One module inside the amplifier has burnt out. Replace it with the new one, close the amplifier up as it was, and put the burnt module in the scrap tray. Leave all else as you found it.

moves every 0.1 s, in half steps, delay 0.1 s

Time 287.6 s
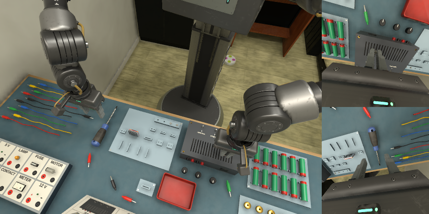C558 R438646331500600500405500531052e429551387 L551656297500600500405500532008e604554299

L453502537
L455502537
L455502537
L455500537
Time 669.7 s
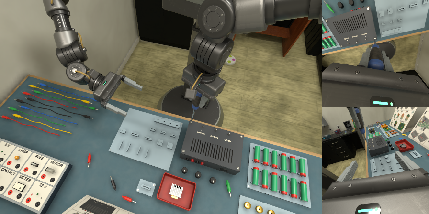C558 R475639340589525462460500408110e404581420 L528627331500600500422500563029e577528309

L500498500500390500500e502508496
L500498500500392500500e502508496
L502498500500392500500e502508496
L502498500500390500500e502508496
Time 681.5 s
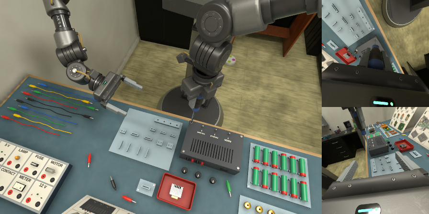C558 R475639340589525462460500408110e404581420 L528629331500600499592500538029e575524312

L500502502502590500500e500494502
L502500502502566500500
L502496502502536502500
L502492502502514500500
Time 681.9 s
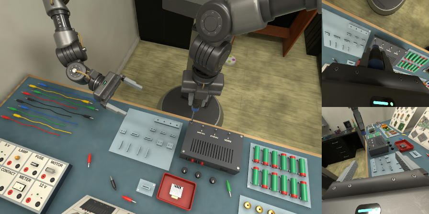C558 R475639340589525462460500408110e404581420 L528629331500600499599499487029e574522313

L500488502
L500488502502496500500
L498492500500478500500
L500496500500456500500
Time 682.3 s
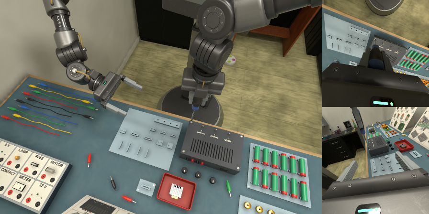C558 R475639340589525462460500408110e404581420 L528627331500600500598500482029e575521313

L500500498500428500500
L500500500500406500500e502506496
L500500500500396500500e500506498
L500500500500394500500e502506496
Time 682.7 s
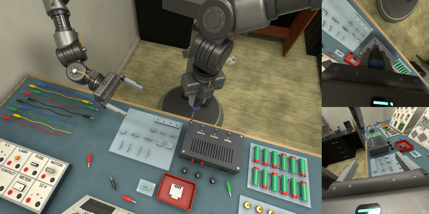C558 R475639339589525462460500408110e404581420 L528627331500600500594500533029e576523312

L500500500500392500500e505510495
L500500498500392500500e503508494
L502498498498392500500e502508496
L502498500498392500500e502508496
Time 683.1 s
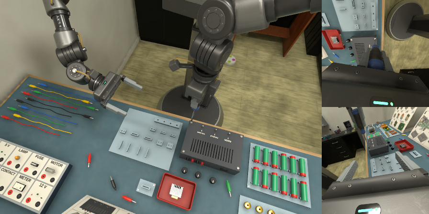C558 R475639340589525462460500408110e404581420 L528627330500600500547500588029e576524311

L502500502500392500500e502510496
L500500502500392500500e503508494
L500500500500392500500e503508494
L500500500500394500500e502508496
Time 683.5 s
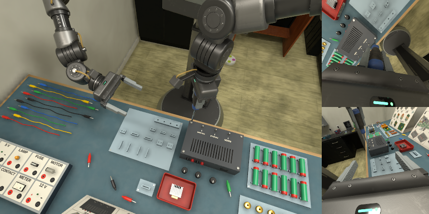C558 R475639340589525462460500408110e404581421 L528627331500600500484500599029e577526310

L500498500500392500500e502508496
L500498502500392500500e500508496
L500500502500392500500e500508496
L500500502500392500500e500508496
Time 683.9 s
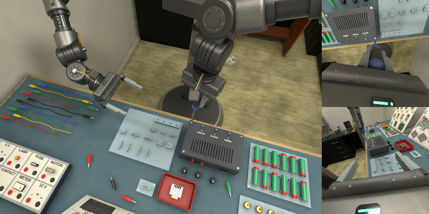C558 R475639340589525462460500408110e404581420 L528627331500600500417500555029e577527309

L500500500500390500500e502508496
L500498500500392500500e502508496
L500500500500392500500e500508496
L502498502500392500500e500508496
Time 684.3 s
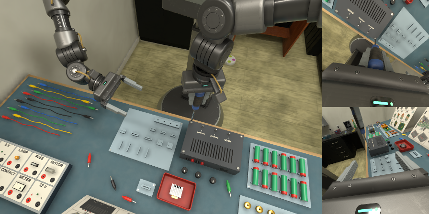C558 R475639340589525462460500408110e404581420 L528627331500600500401500484029e577529309

L502500500500392500500e500508496
L500500500500392500500e502508498
L498498498500392500500e502508498
L500496500500396500500e502508498
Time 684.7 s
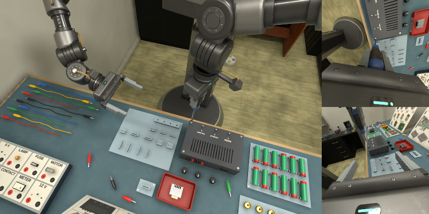C558 R475639340589525462460500408110e404581420 L528628331500600500438500422029e578531308

L500498500500412500500e502506496
L500500502500436500500e500504498
L500500502500462500500e500502498
hold
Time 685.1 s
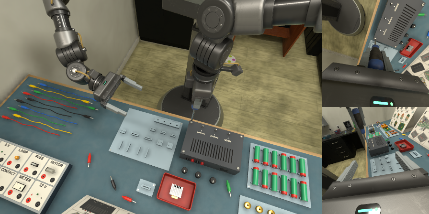C558 R475639340589525462460500408110e404581421 L528627331500600500484500401029e578532307

L500500500
hold
hold
L502504500
L502508502
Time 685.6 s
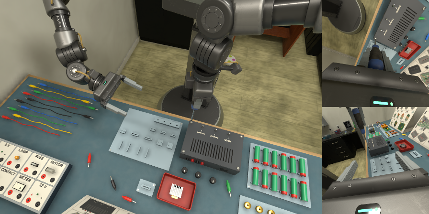C558 R475639340589525462460500408110e404581420 L528627331500600500491500400029e578532307

L502510502
L500508500
L502506498
L502508498500502500500
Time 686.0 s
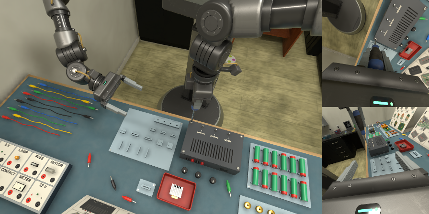C558 R475639340589525462460500408110e404581420 L528629331500600500491500400029e577533307

L500508498500518500500
L500508498500540500500
L500508498500568500500
L500508500500590500500e496494503
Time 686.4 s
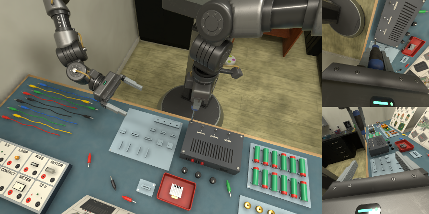C558 R475639340589525462460500408110e404581420 L528629331500600499473499404029e578533307

L500502502502600498500e495490505
L500502502500602500500e496492503
L500502502502602500500e498494502
L500504500502602500500e498494502
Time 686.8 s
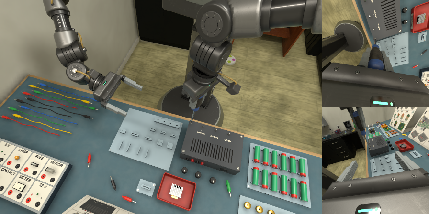C558 R475639340589525462460500408110e404581420 L528629331500600499419499441029e577532308

L500504502502604500500e498494504
L500504502502604500500
L500504502500602500500
L500504502502602500500
